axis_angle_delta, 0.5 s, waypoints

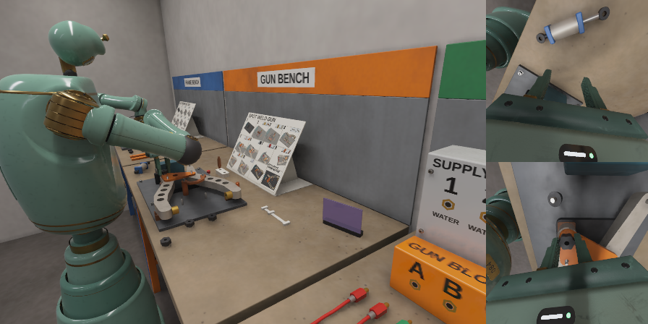R 310 58 936, 0 0 -100, 97 24 0, 28. L 309 346 984, 6 -11 -99, 89 46 0, 59. Base. Camera 117 -1027 1287, 44 85 -30, 88 -48 -6

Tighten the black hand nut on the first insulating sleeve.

right position: 0.0 0.0 -0.1; rotation: 0.00 0.00 -1.00 65.8; gripper: 0.0
left position: 0.0 0.0 0.0
base: 0.0 0.0 0.0
